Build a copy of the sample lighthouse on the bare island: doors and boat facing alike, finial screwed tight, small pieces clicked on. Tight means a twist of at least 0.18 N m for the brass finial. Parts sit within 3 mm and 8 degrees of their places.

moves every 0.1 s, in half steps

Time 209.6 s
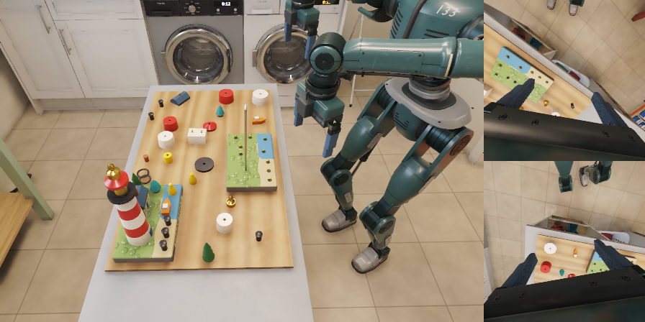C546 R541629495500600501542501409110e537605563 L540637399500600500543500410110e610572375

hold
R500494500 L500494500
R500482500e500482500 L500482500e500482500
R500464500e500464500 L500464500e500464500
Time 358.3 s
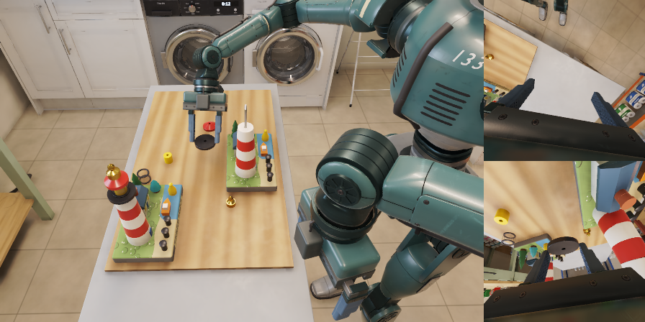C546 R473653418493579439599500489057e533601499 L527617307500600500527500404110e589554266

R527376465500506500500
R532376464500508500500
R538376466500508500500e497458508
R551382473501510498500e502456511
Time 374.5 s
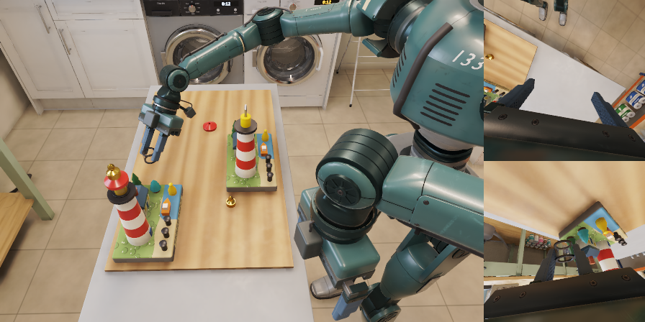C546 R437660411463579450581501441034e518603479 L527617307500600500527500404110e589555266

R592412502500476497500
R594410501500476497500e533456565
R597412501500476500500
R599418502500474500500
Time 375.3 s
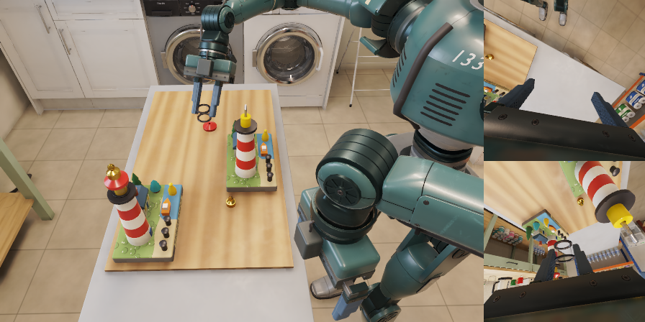C546 R477626412482579441596500472034e533588503 L527617307500600500527500404110e589555266

R608432504500472500500
R600448503500474497500
R586472502500478497500
R552508501498486499500
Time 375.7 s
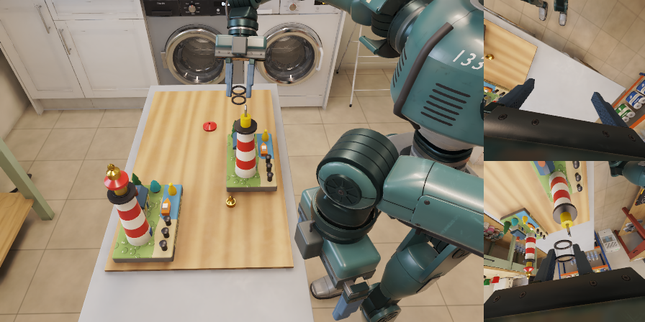C546 R498615413493579439599500489034e541585508 L527617307500600500527500404110e589554266

R518538499
R501548498e505500504
R498542499e503498502
R500522500e500502497
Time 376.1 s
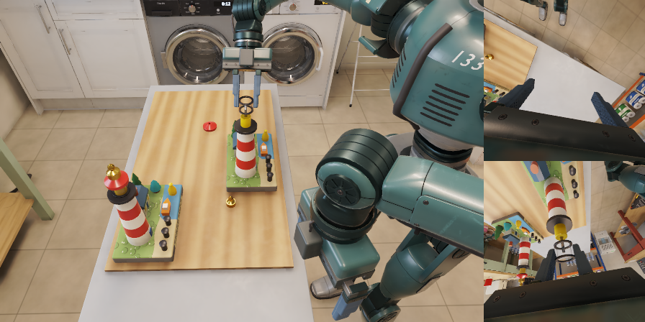C546 R500623412495578438600500492034e542585510 L527617307500600500527500404110e589555266

hold
hold
hold
R497510500
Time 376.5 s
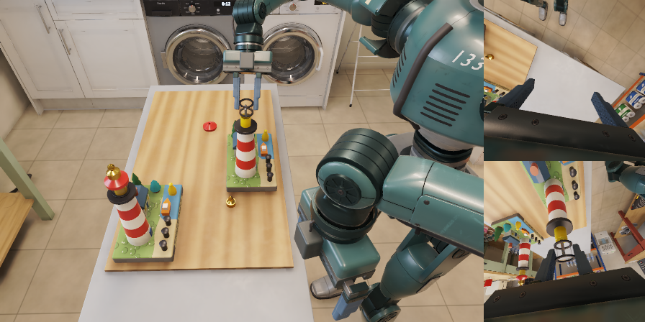C546 R500624412495579438600500492034e542586510 L527617307500600500527500404110e589555266

R496522499
R498530499
R500530500
R500530500
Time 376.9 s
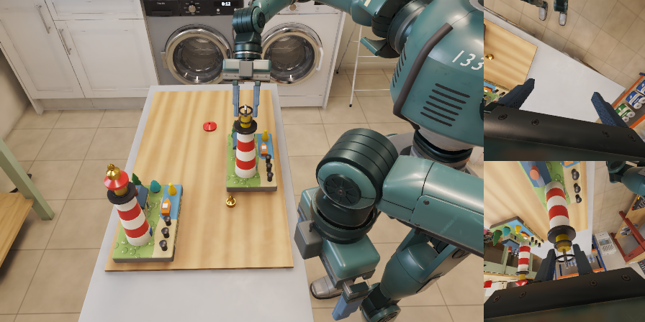C546 R500630412495579438600500492034e542587509 L527617307500600500527500404110e589555266

R499530502
R500520500
hold
hold
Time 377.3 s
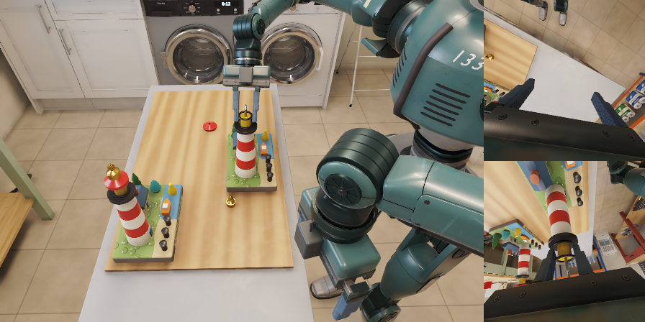C546 R500633412495578438600500492033e543588509 L527617307500600500527500404110e589555266

R500502500500500500514
R500502500500500500509
hold
hold
R501490508
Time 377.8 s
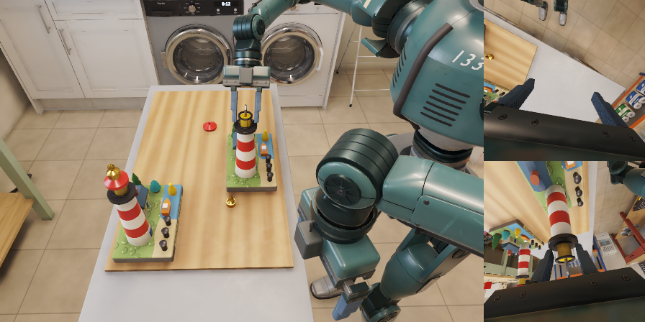C546 R500634413495579438600500492042e543588509 L527617307500600500527500404110e589555266

R502476524
R495476549500496500500
R484490574501492498500
R471518588500488500510
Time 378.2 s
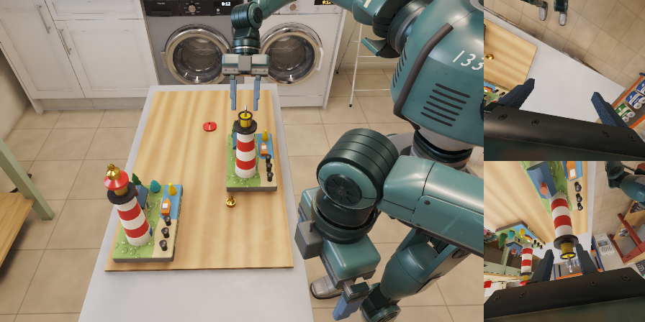C546 R499630422496579439600500494042e548585513 L527617307500600500527500404110e589555266

R457550590498484499500
R449574587498480499512
R446582587500478500500
R448582586502478501500
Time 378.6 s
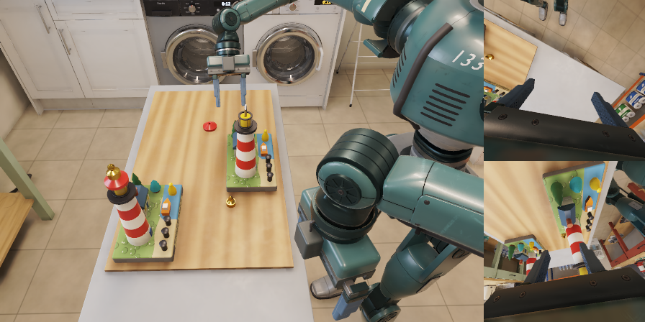C546 R489643441505578438600500507057e549587513 L527617307500600500527500404110e589555266

R446582587502480501500
R446580587500480500500e454532468
R445580589499480502500e450536460
R447576580500482503505e445540450
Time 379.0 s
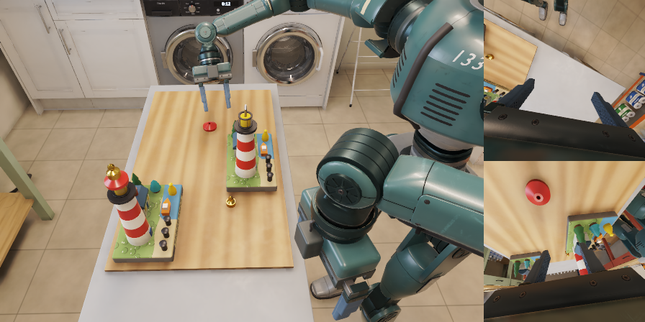C546 R478660459514578439598500522057e540594507 L527617307500600500527500404110e589554266

R456570567502484501500
R463562555502486501500
R479556531502490501500
R491548508
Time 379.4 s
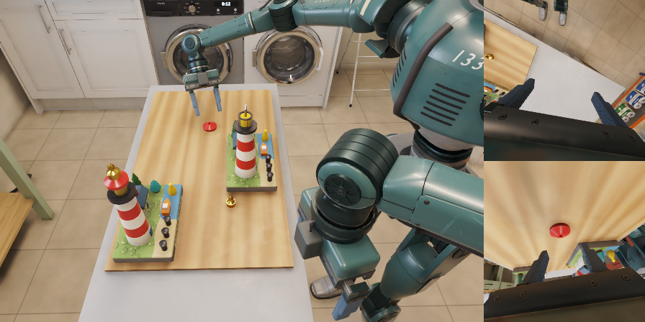C546 R471673471520578441595500531062e529603495 L527617307500600500527500404110e589554266

R496528499
R497510500502500501503
R498500499
R500500500502500501494
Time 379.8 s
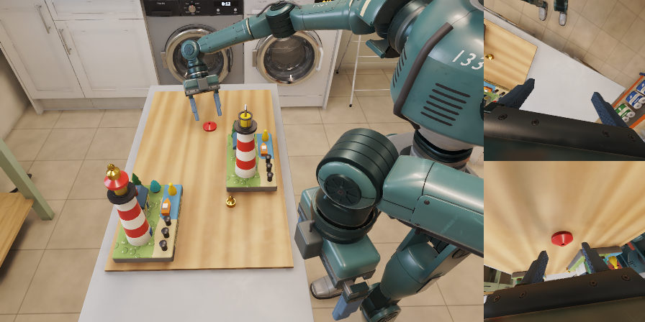C546 R471677471520578441595500532065e528605492 L527617307500600500527500404110e589554266

hold
R500500500
hold
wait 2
R502514494
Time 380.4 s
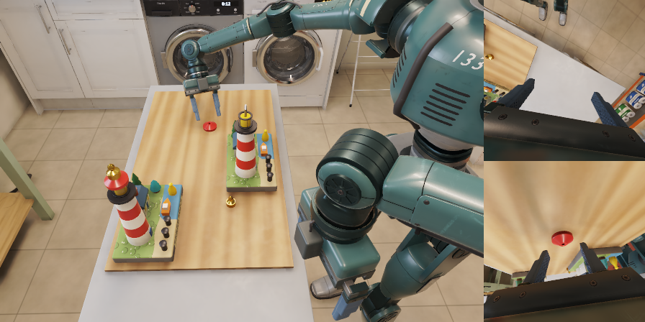C546 R471677471519579442595500532059e528605492 L527617307500600500527500404110e589554266

R504528488
R505532484
R502526487
R503516492
